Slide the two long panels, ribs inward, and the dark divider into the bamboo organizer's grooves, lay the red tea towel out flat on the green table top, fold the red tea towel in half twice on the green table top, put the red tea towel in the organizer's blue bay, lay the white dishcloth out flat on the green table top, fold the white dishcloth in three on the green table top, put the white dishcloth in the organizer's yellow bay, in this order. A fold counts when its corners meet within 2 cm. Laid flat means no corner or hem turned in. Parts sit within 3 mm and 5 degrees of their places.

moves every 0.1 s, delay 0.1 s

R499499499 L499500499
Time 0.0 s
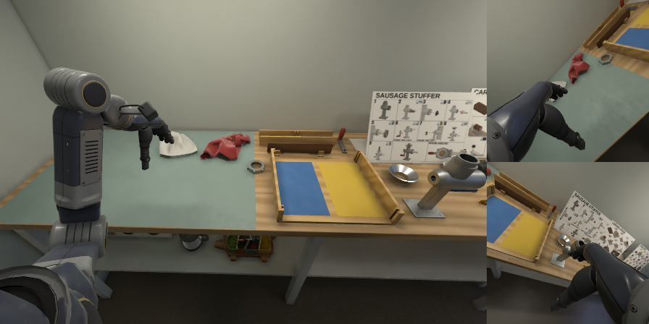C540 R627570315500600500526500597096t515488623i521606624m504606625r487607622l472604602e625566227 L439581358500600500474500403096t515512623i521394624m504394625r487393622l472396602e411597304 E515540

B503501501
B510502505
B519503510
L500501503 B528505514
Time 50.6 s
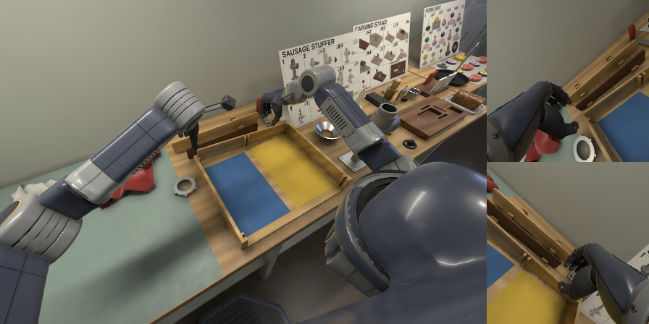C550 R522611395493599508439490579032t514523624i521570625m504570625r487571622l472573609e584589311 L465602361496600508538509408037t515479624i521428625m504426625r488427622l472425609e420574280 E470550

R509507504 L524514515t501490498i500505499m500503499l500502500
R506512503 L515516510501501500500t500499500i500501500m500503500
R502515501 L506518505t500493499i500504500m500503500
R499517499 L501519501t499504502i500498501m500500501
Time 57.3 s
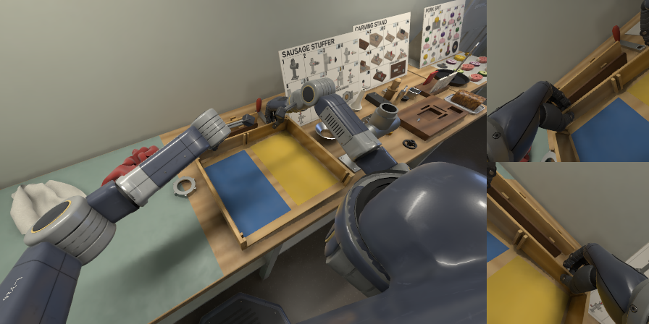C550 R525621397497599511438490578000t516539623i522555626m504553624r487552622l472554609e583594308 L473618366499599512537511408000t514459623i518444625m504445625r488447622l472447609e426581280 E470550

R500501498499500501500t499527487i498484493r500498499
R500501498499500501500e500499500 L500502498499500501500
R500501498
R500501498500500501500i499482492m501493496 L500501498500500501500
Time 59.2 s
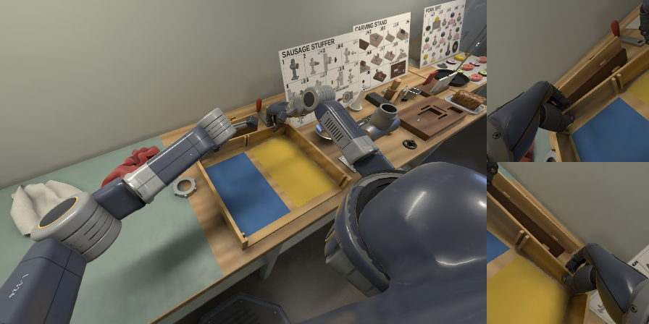C550 R525625397493599509439489578000t514539623i518555625m504554624r487552622l472554609e582596307 L473619366496599510537511408007t515463623i518441625m504442625r488443622l472444609e429580281 E470550

Lt500507501i501495500r500492500
Ll500493500
Li502499500
Lt500504500i502497500m500496500r500496500l500495500
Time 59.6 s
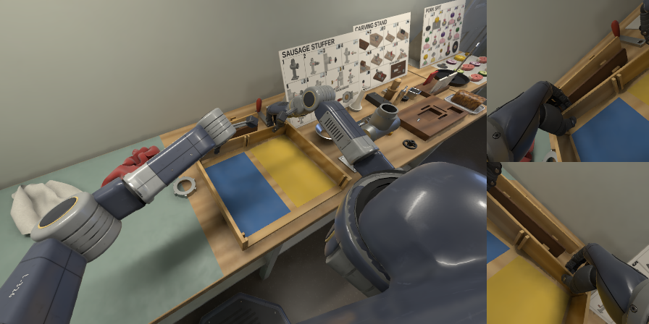C550 R525625397493599509439489578000t514539623i518555625m504554624r487552622l472554609e582596307 L473619366496599510537511408020t515470624i518435625m504435625r488435622l472433609e429580281 E470550

Li502497500
hold
hold
Lt500501501
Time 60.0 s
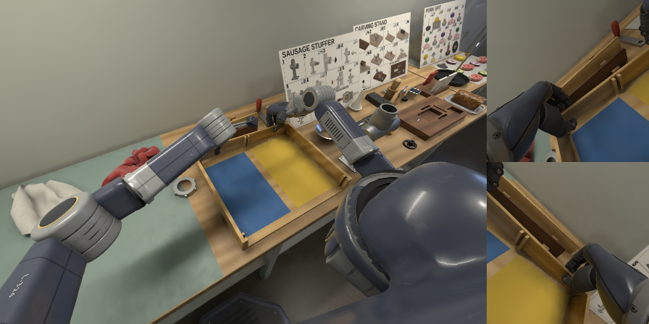C550 R525625397493599509439489578000t514539623i518555625m504554624r487552622l472554609e582596307 L473619366496599510537511408028t515475624i521432625m504431625r488431622l472429609e429580281 E470550

hold
Rt500526488i501481491r501499500
hold
Ri500483492
R499498497500500500500i495488495r500498499 L500498498
R499498496t499527487i494490496 L500494497
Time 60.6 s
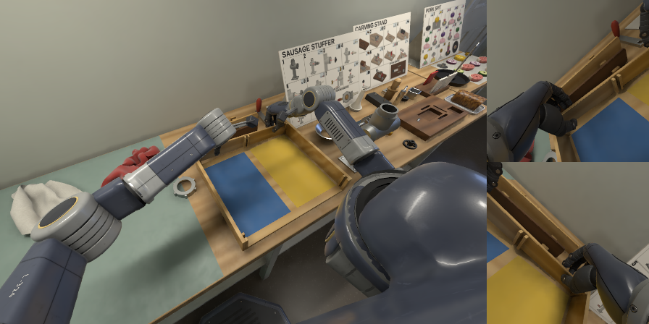C550 R525625397493599509439489579000t515539624i527555626m505553623r487552622l472554609e582596307 L473619366496599510537511408028t515475625i521432625m504431625r488431622l472429609e429580281 E470550

Rt500527487i494488495 L500489497
Rt501525488i496484493 L500482498
Rt502526488i497481492m500490495l500498500 L501479498500501500500t500499500i500501500m500501500r500501500l500501500
L504481497499504500500
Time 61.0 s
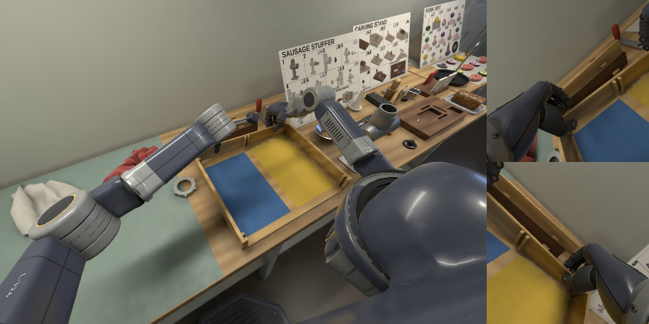C550 R525625397493599508439489578000t514540623i522556626m504554624r487553622l472553609e582596307 L473613366496599510537511408028t515475625i521432625m504431625r488431622l472429609e429577282 E470550

L506487496499507500500t500498500r500503500l500503500
Rt501527487i493485494m501492496 L509493496499511500500t501493499i500503500m500501500e497495501
L511497496498514499500t500496500i500504500m500504500r500504500l500504500
Ri494484493 L513500495498515499500t501493498i500504499m500502500
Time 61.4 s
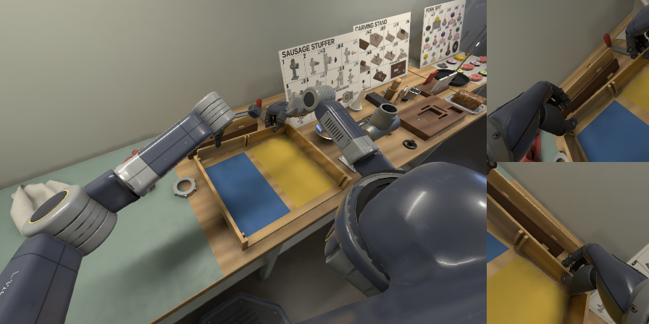C550 R525625397493599509439489578000t514540623i522556626m504554624r487552622l472552609e582596307 L477609365497600508521508403020t515470624i521435625m504433625r488435622l472432609e427575282 E470550

Ri497480491 L514503495498515500500t500501500i500501500r500501500l500501500
L513503496498515500500t500499500i500501500r500502500l500502500
Rt502527488i495482492 L513502496499515500500t500492498i500505499m500502499r500504500l500504500
Rt501527487i493484493 L513502495499515499500t500497500i500504500m500504500
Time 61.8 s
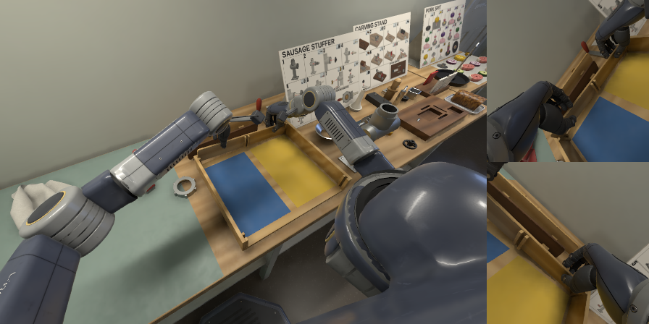C550 R525625397493599509439489579000t516539624i527555626m504553624r487552622l472552609e582596307 L483610364498600505501505400018t515468624i521437625m504435625r488437622l472435609e427576281 E470550

Ri495482492 L514502495498515499500t500498501i500504501r500504500l500504500
Ri499479490 L513502496498515500500t499501502i500502501m500504501r500503500
L514502496498515500500t500498501i500505500m500504500r500505500l500505500
Ri497481491 L514503495498516499500t500495500i500507500m500505500r500505500l500505500e504498501
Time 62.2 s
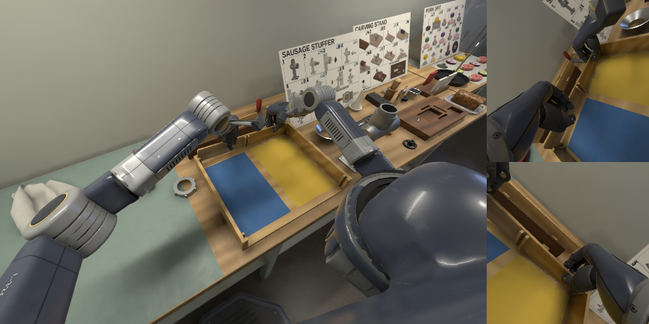C550 R525625397493599509439489578000t515540624i524555626m504554624r487552622l472552609e582596307 L490612362500600502475502403008t515464625i521443626m504440625r488443622l472440609e428577281 E470550

L513506494499515499500t500494500m500505500r500506500l501505500
L513511495499514500500t500494499i500505499m500505500r500505500l501505500
Rt503527487i499479490 L515519495499513500500t500496500i500503499m500505500
L516525496500511500500t500497499i500503499m500501500l500502500
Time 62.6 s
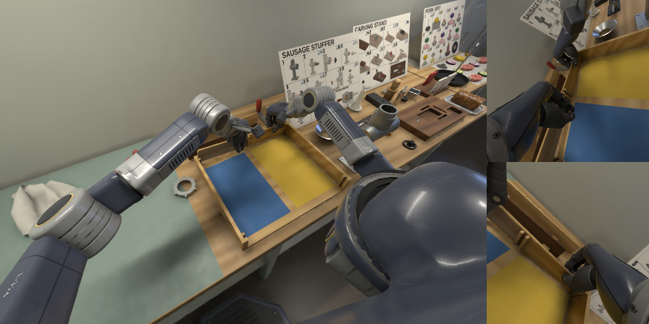C550 R525625397493599509439489578000t514540623i519556626m504554624r487553622l472552609e582596307 L495617361500600500456500410000t515459625i521448626m504445625r488449622l473446609e431579282 E470550

L515528496500510500500t501489496i500507498m500501499
Ri497481491 L512526496500509500500t502478490i499513495m500504497
L507522496501506500500t504469484i498519491m500507496
L504516497
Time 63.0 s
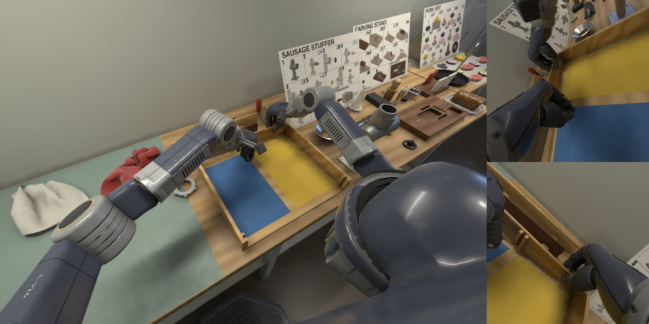C550 R525625397493599509439489578000t515540623i520555626m504554624r487552622l472552609e582596307 L501629360500600500444499417000t514454623i522448626m504448624r488449622l473447609e435584280 E470550

Ri500479490 L502511498
L501507498500500499500
L500503498
hold
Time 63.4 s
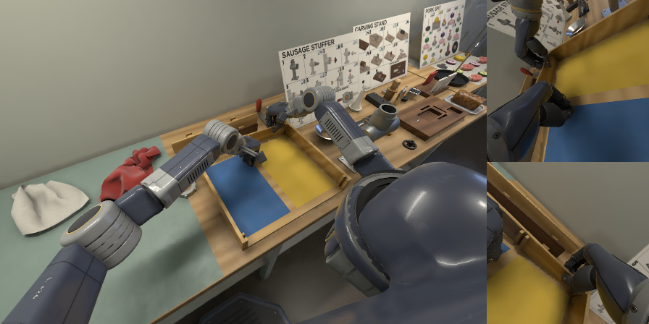C550 R525625397493599509439489578000t515540624i522555626m504554624r487552622l472552609e582596307 L503634360501600500443500418000t513452622i521449626m503448624r488449622l473447609e436586280 E470550

Ri498480491
hold
hold
Rt503526488i501478490 L500500498
